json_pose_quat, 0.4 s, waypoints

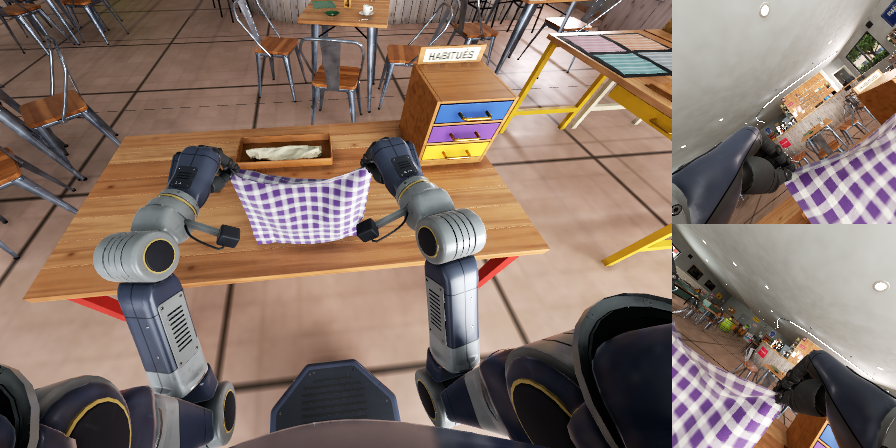R 493 -113 315, 71 16 -68, 67 15 73, 0, tips 14 45 125, 23 51 126, 2 49 127, -12 45 120, -27 49 109. L 502 166 315, 71 -16 -69, -67 15 -73, 0, tips 13 -46 124, 23 -51 126, 3 -51 126, -11 -44 120, -28 -49 109. Base. Head -6 54. Camera 105 -7 661, 58 -6 -81, -10 -100 0
{"right": {"position": [0.493, -0.113, 0.315], "rotation": [0.248, 0.572, 0.718, 0.310], "gripper": 0.000, "thumb": [0.014, 0.045, 0.125], "index": [0.023, 0.051, 0.126], "middle": [0.002, 0.049, 0.127], "ring": [-0.012, 0.045, 0.120], "little": [-0.027, 0.049, 0.109]}, "left": {"position": [0.502, 0.166, 0.315], "rotation": [0.247, -0.573, 0.717, -0.310], "gripper": 0.000, "thumb": [0.013, -0.046, 0.124], "index": [0.023, -0.051, 0.126], "middle": [0.003, -0.051, 0.126], "ring": [-0.011, -0.044, 0.120], "little": [-0.028, -0.049, 0.109]}, "base": [0.000, 0.000, 0.000], "head": [-0.098, 0.949]}

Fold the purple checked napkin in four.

{"right": {"position": [0.496, -0.105, 0.349], "rotation": [0.266, 0.581, 0.699, 0.322], "thumb": [0.019, 0.076, 0.110], "index": [0.019, 0.032, 0.117], "middle": [0.004, 0.038, 0.121]}, "left": {"position": [0.508, 0.175, 0.348], "rotation": [0.263, -0.567, 0.709, -0.326], "thumb": [0.019, -0.073, 0.110], "index": [0.019, -0.034, 0.119], "middle": [0.005, -0.041, 0.121]}}
